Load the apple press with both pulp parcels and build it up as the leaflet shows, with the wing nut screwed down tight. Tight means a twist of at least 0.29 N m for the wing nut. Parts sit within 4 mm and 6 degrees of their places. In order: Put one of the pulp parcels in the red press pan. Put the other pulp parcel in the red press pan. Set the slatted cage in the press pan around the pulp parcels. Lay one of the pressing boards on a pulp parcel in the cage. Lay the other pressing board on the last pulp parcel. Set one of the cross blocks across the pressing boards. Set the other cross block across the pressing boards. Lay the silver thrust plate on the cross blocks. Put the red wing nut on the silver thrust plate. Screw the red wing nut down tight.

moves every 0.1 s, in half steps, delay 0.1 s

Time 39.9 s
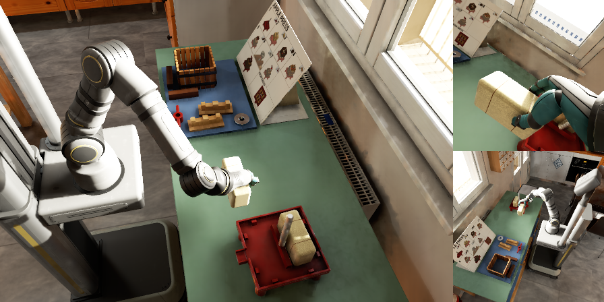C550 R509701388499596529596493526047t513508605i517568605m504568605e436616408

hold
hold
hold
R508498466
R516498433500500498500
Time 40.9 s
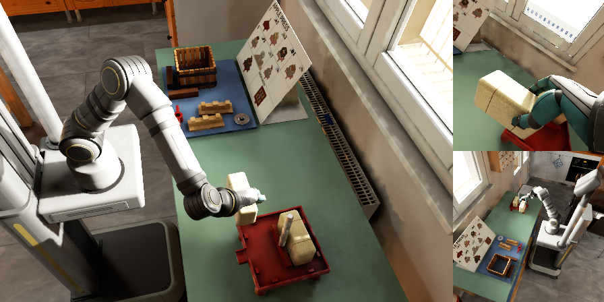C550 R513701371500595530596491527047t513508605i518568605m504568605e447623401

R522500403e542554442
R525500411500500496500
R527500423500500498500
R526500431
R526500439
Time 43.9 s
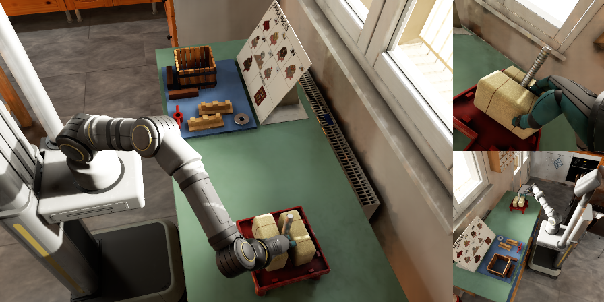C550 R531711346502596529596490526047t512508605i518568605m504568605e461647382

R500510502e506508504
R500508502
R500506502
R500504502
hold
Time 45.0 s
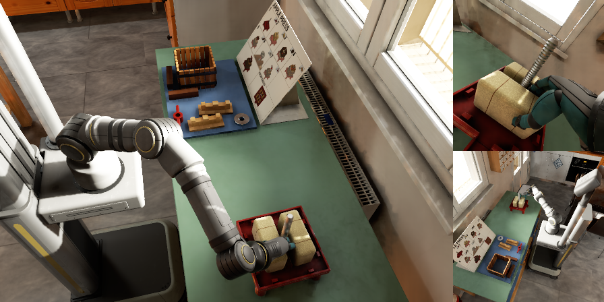C550 R531714346502596529596490526047t512508605i518568605m504568605e462648382

R500500500
R500498500
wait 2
R500500500t502519497i499489498m500494499
R500500498t499500500i499500500m500499500
Rt500499500i500501500m500501500
Rt500499500i500502500m500502500
Rt500499500i500502500m500502500
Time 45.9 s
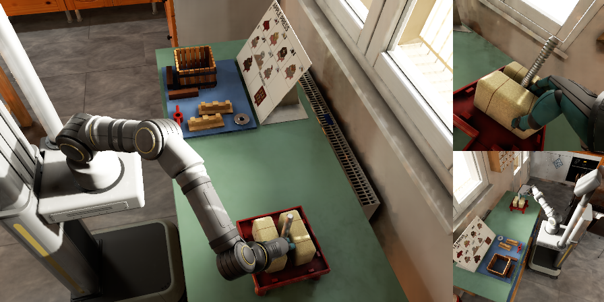C550 R531714346502596529596490526051t512506604i518569605m504569605e462649382

Rt500499500i500503500m500503500
Rt500495500i500506500m500506500
Rt500498500i500503500m500503500
Rt501500500i500501500
Rt500502500i500499500
R502492498t500502500i500499500
R502484494
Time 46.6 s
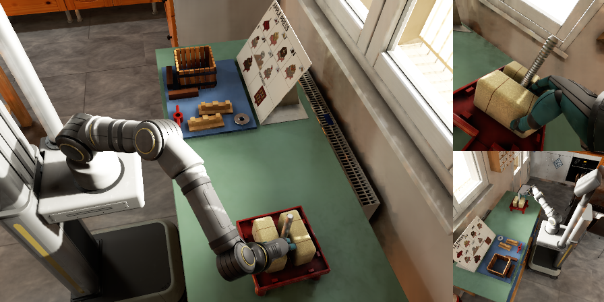C550 R531714346502596529596490526058t513504604i518574605m504573605e462649382

R503470488m499501500
R503458484t500501500
R499446482
R495440484
R495454490m501500500
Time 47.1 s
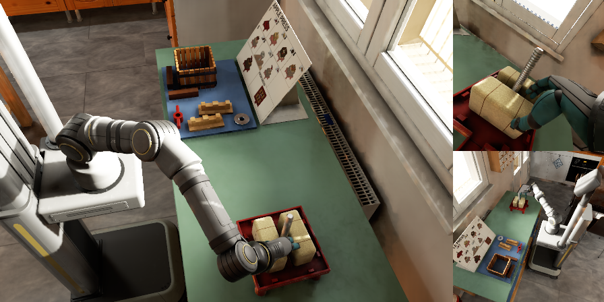C550 R531706343502596529596490526057t513505604i518574605m503574605e461648380

hold
hold
hold
hold
R478492499496502500500t500506500i500495500m500494500
R454482497492502500500t500511500i500489500m500489500
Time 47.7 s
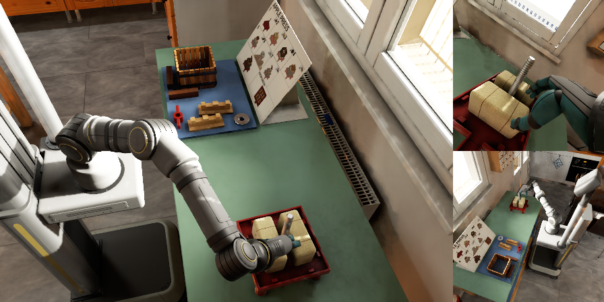C550 R530702342502596528596490526054t513506605i518573605m504573606e459645380

R434474496488502497500t500512500i500488500m500488500
R432474500488502497500t500505500i500497500m500498500e478444539
R447480511t501518496i500489498m500494498
R468488528496500500500t500502500i500497500m500497500
R483490549498500500500t501508498i500492499m500495499
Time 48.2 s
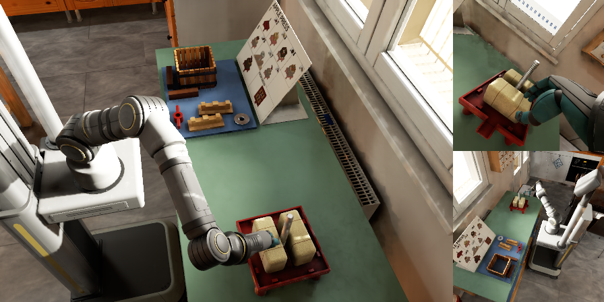C550 R519698342505597522596490525025t513523603i518559605m504562605e455636386

R490490570498500498500t499494502i500503501m500500501
R496486594498502498500t500496501
R505484613498502498500
R513484625498502498500t500498500i500501500e452450573
R518486629498500496500e448456567
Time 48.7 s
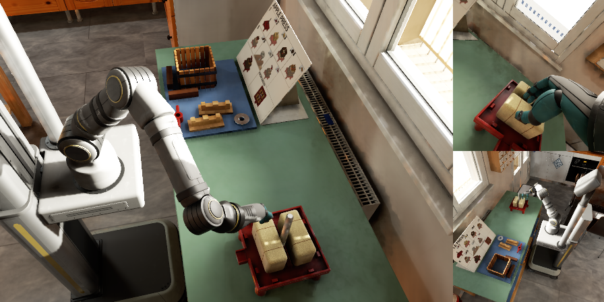C550 R517695360507598520596488524029t513519605i518561606m504560606e449625398

R524488630498500496500e446462559
R527490626498502496500e447468547
R529490624498502496500
R527492622498502496500
R525494622498502496500
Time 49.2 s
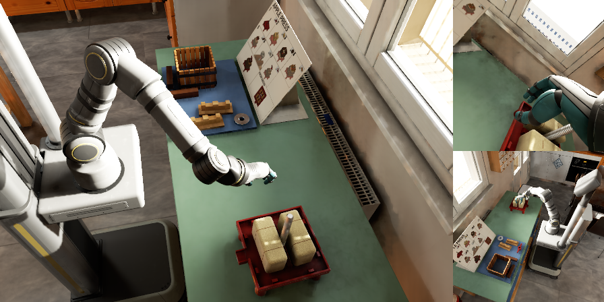C550 R522693387510598518596486523030t513518604i518560605m504560606e437617410

R521496623498502496500
R515498625498502496500
R510498629498502496500
R506496629498502496500
R504496628496502496500
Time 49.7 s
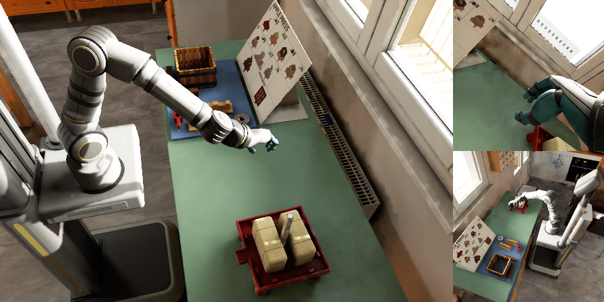C550 R525692414514598516596483521030t513518604i518560605m504560606e429614414

R498498628496500496500
R494500628498502494500e482498527
R486502625498502494500
R480504627
R474504627498502496500
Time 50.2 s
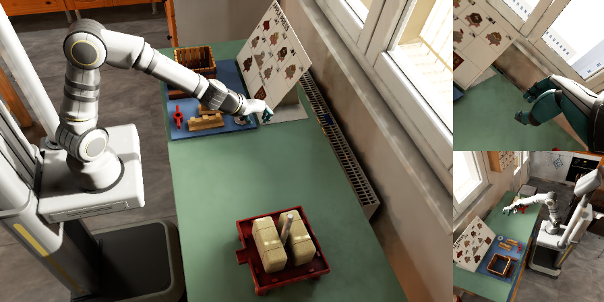C550 R523693445517597514596480520030t513518604i518560605m504560606e423613420

R472506627498502496500
R466506624498502496500
R463506622498502496500
R457502620498502494500
R453502617498502494500
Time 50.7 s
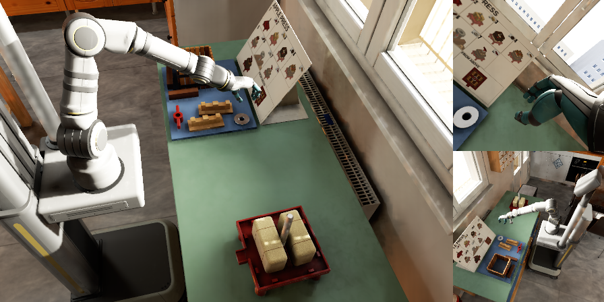C550 R517694469520597512596478519030t513518604i518560605m504560606e417616433

R445502615498502494500e405580609
R439506613498502494500e402594598
R435508612498502494500e405602582
R433510610e414606567
R431514608498502496500e423606551
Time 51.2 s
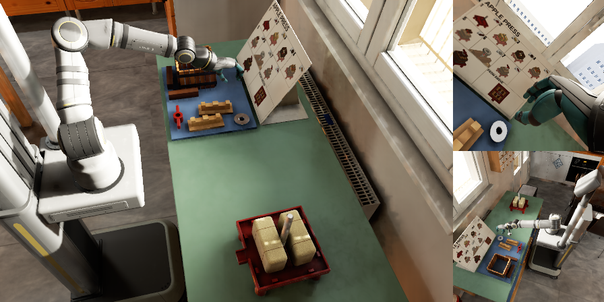C550 R504695493524596510595474518030t513518604i518560605m504560606e398633455

R428516604498502496500e432604538
R426518602496502496500
R422518599498502496500
R418520595498502496500
R414520593498502496500
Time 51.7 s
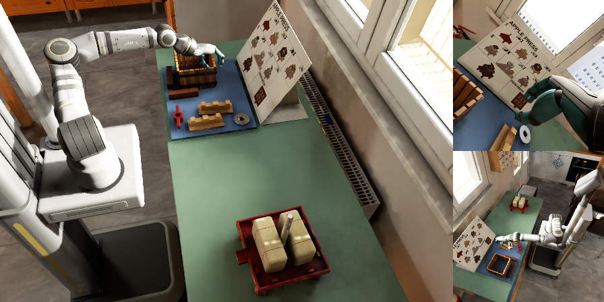C550 R487699516528596508594471517030t513518604i518560605m504560606e383655463

R410522591498502496500
R409524589498502496500
R407526585498502496500
R407526577498502496500e494556502
R414526563498500496500
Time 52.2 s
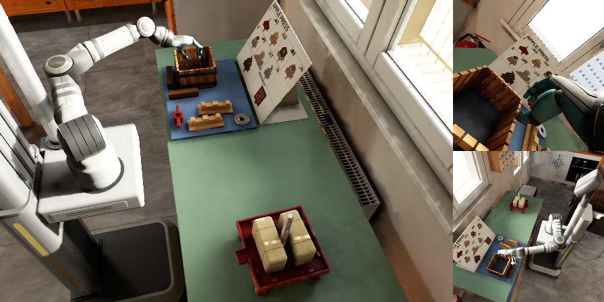C550 R465704537531595506593468516030t513518604i518560605m504560606e377672464

R423526549498500498500
R440522534498500498500
R457518523
R477510513
hold
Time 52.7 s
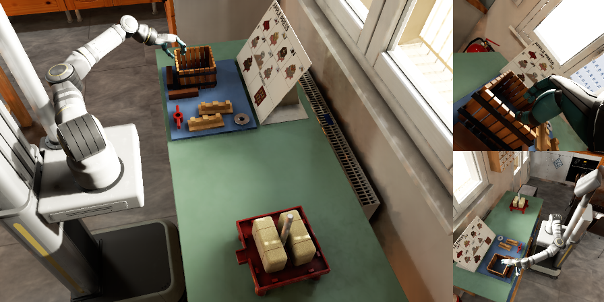C550 R453709544533594504593466516030t513518604i518560605m504560606e377677463

R500500500
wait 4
R504498496
hold
hold
hold
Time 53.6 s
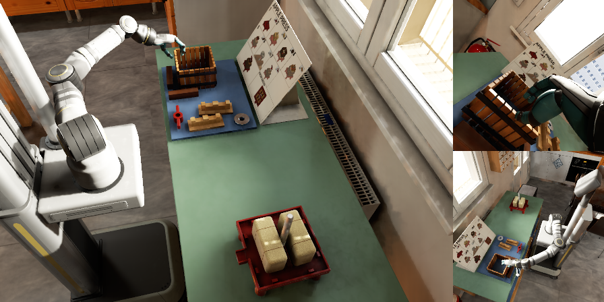C550 R452709544533594505593467516030t513518604i518560605m504560606e377677463

hold
Re500482502
hold
hold
hold
R500508498
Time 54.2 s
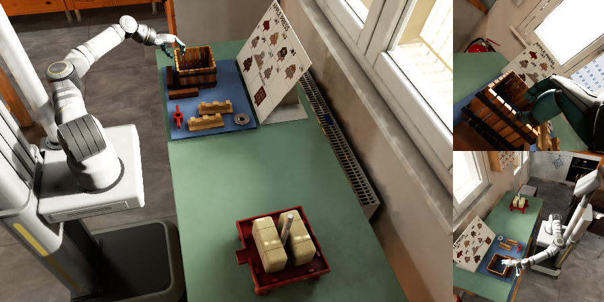C550 R452709544533594505593467516030t513518604i518560605m504560606e377675463

R500518496
R498526494
R500528494502500500500
R500526496
R502524498
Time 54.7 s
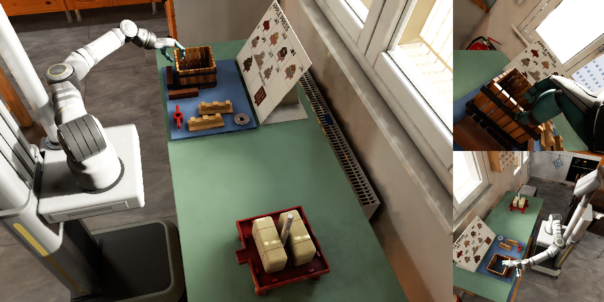C550 R452714544533594505593466516030t513518604i518560605m504560606e376677463

R502522498
R502522498
R502522498
R502522498
hold
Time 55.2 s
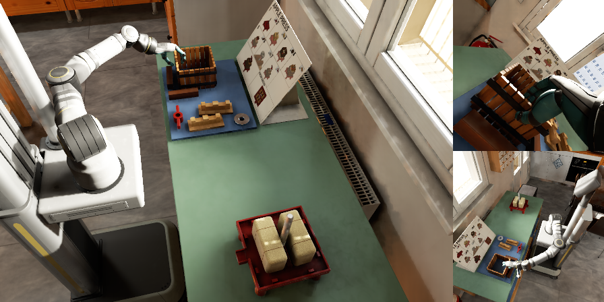C550 R452719544533594505593466516030t513518604i518560605m504560606e376679463

hold
R500502498
hold
hold
R502498498t500503500i500497500m500497500
Rt500505500i500494500m500494500
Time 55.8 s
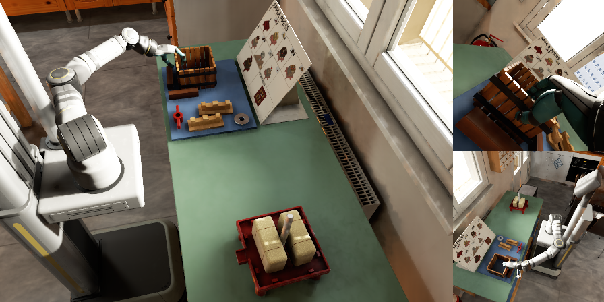C550 R452720544533594505593466516030t513518604i518560605m504560606e376680463

Rt500505500
Rt500505500i500494500m500494500
Rt500504500i500494500m500494500
Rt500504500i500494500m500494500
Rt500504500i500494500m500494500
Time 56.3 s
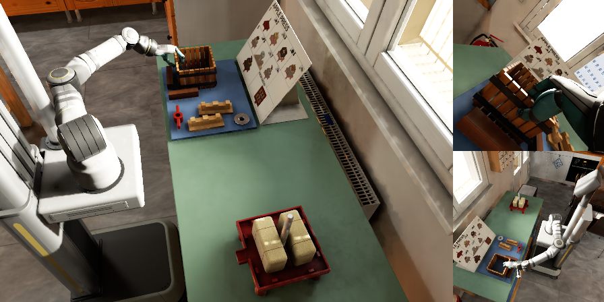C550 R452720544533594505593466516015t513525604i518552606m504552606e376680463

Rt499500500i500494500m499494500
Rt500499500i500494500m499494500
Rt501508498i500494498m500497498
Rt503525490i499485492m501493495
Rt505538480i498477486m501489493
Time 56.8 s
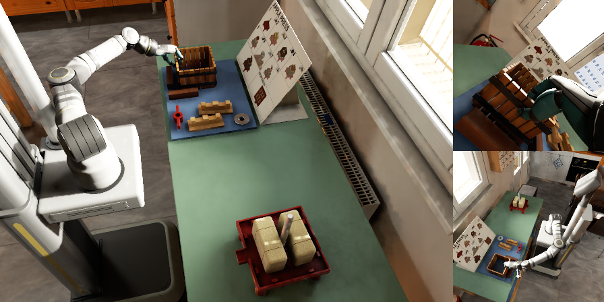C550 R452720544533594505593467516007t513526605i518545606m503546606e376680463

Rt505540476i496475484m501487492
Ri495475485m501486492
Rt506538478
Ri497474484
hold
hold
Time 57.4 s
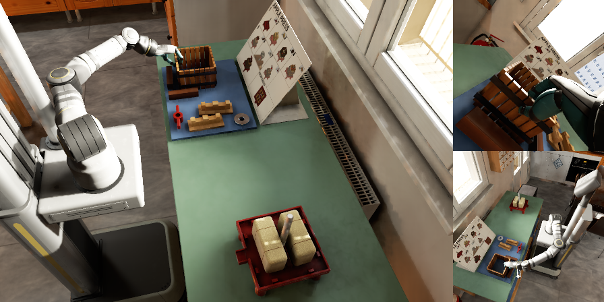C550 R452720544533594505593467516004t513529604i518545605m503546605e376680463

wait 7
R502496500
hold
hold
hold
R500492498
R502486498
R502480498
R504474498
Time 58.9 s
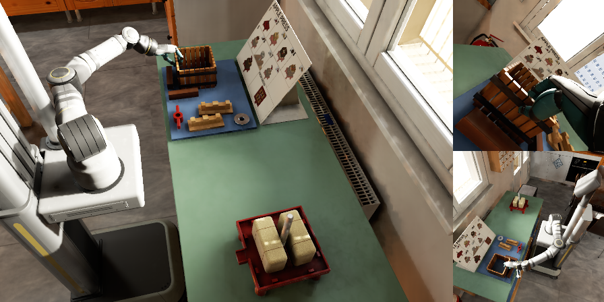C550 R452719544533594505593467516004t513529604i518545605m503546606e376679463

R508466498
R510460499
R512456501
R512456501t507537478m501484490
R514460501500500496500
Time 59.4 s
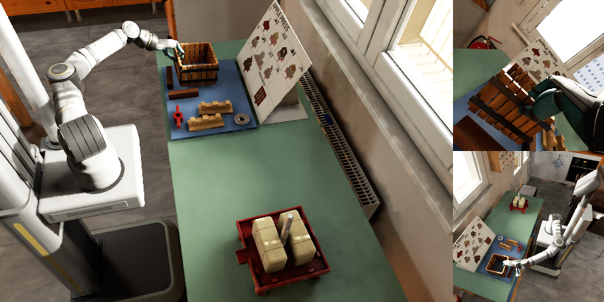C550 R454713544532595505593467516005t511529604i518546605m503547606e377675464

R512466499
R510476497
hold
hold
hold
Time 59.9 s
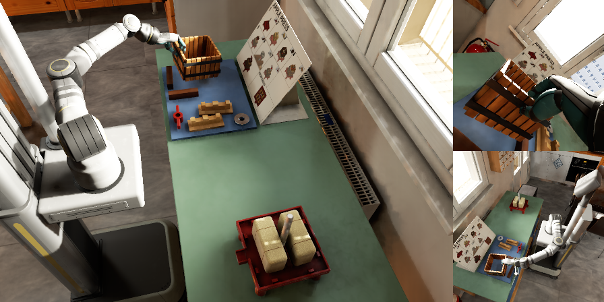C550 R456708544533594505593467516004t510530604i519545605m505548607e378673464

Rt510536478i497474484m499482489
hold
R500496498
Rt512536478m499480488
R500498498
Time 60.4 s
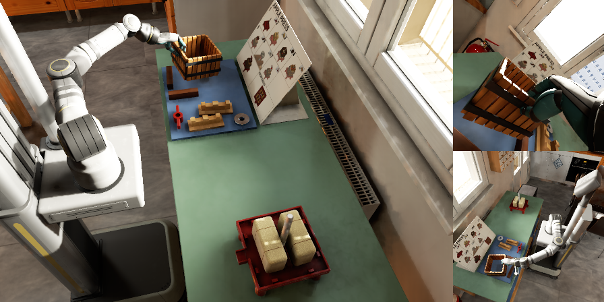C550 R455708544533594505593467516004t509530603i518545605m505549607e378673464

hold
R500496498
hold
hold
Re498492498
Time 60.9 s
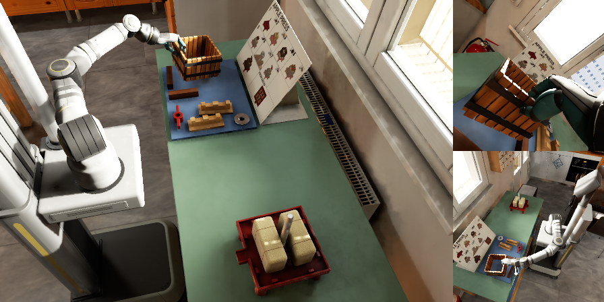C550 R455708544533594505593467516004t510530603i518545605m504548607e378673464

Re502472500
Rt512536478m500480487e506454500
Re510444499
Re516438497
Re522438497
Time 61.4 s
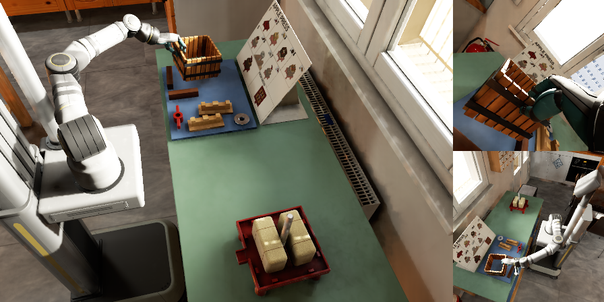C550 R456708544533594505593467516005t511530603i518545605m504548606e379667464

Re526444498
Re530448498
Ri498472483m501483489e532452496
Re536456496
Rm501488492e540460496
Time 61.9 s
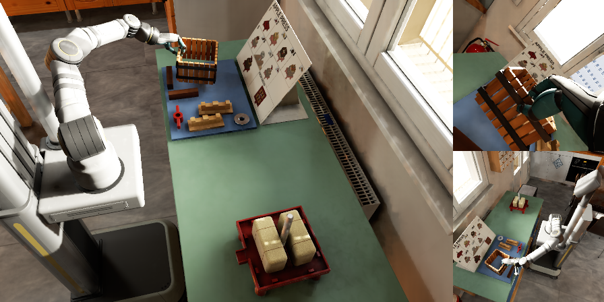C550 R455708544533594505593467516003t519529604i517546605m504542604e386652463

R500496498e544464497
Rt496535479m501495496e548466497
Rt492533481i499472483m500498499e550470497
Re554474497
Rt489532481e556478495
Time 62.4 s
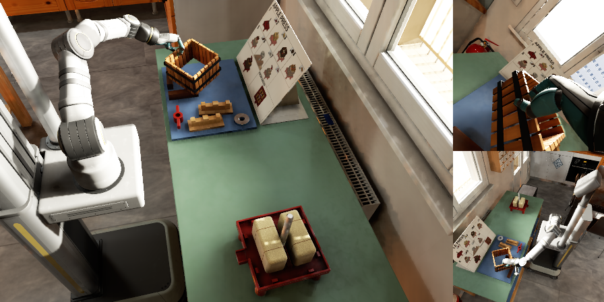C550 R455708544533594505593467516000t528533602i516545605m504535599e397644462

Re556484495
R502494498t487532480i499472482e556488495
R504486498e542490495
R506478498t486532480i499473484
R508466494
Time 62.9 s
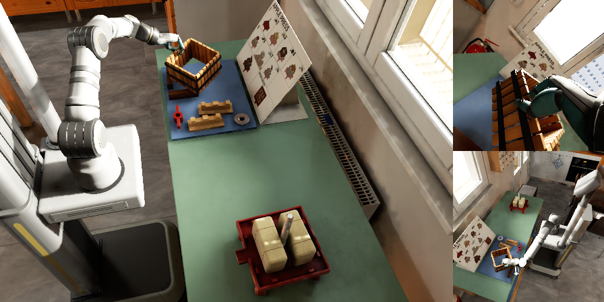C550 R456707544533594505593467516000t527533602i516545605m503536600e407641461

R511458491t485532480m501499500
R517446483498500496500
R526436475t485533480i499472483
R530434468498502496500i499471482m500498499
R534436462
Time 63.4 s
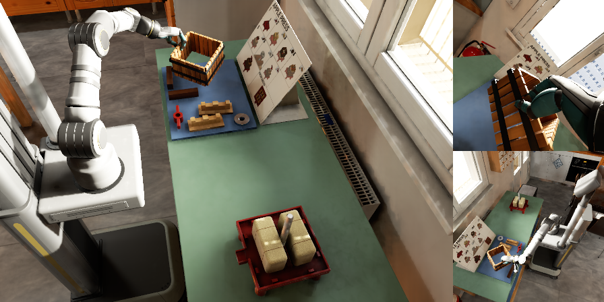C550 R458699542534594505593466516000t525532603i517546605m505539603e408637458

R533442458
R533444454500502496500
R533448450t487534479i498471482m500493496
R533450444500502496500
R534454442t489534479m500489494
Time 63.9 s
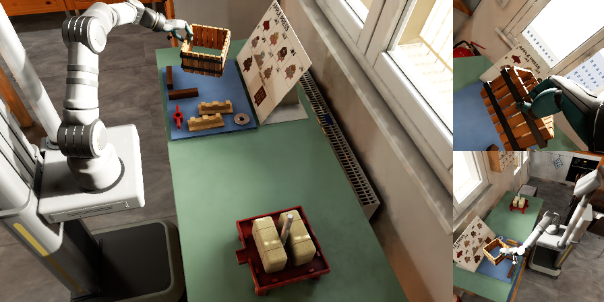C550 R465687534535594505593465515002t520532603i517547606m504544605e410627450

R532458440500502496500t491534479i497470481m500487492
R532462440t494534480i497471482m501483490
R534464438t503531482i497474484m500481488
R534466436500502498500t522529485i498484491m497483491
R536466434t526519492i500500502
